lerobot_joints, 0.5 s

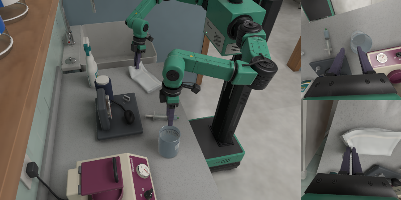R joints 101 35 -121 81 -77 55 -163, 509 -94 49, 17 14 -98, -41 91 6, 5. L joints 82 75 -74 97 89 -98 13, 457 411 155, 0 0 -100, 14 99 0, 40. Torso joints 784. Camera 645 971 812, -14 -71 -69, -98 20 0
{"right_j1.pos": 101.4, "right_j2.pos": 35.4, "right_j3.pos": -120.9, "right_j4.pos": 81.4, "right_j5.pos": -76.7, "right_j6.pos": 55.2, "right_j7.pos": -162.9, "right_grip.pos": 6, "left_j1.pos": 82.4, "left_j2.pos": 75.2, "left_j3.pos": -74.1, "left_j4.pos": 96.9, "left_j5.pos": 89.1, "left_j6.pos": -98.5, "left_j7.pos": 13.3, "left_grip.pos": 50, "t1.pos": 784.4}

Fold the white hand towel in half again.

{"right_j1.pos": 105.1, "right_j2.pos": 30.0, "right_j3.pos": -121.6, "right_j4.pos": 84.3, "right_j5.pos": -80.2, "right_j6.pos": 57.7, "right_j7.pos": -153.9, "right_grip.pos": 0, "left_j1.pos": 82.4, "left_j2.pos": 75.3, "left_j3.pos": -74.1, "left_j4.pos": 96.8, "left_j5.pos": 89.1, "left_j6.pos": -98.3, "left_j7.pos": 13.1, "left_grip.pos": 50, "t1.pos": 784.4}
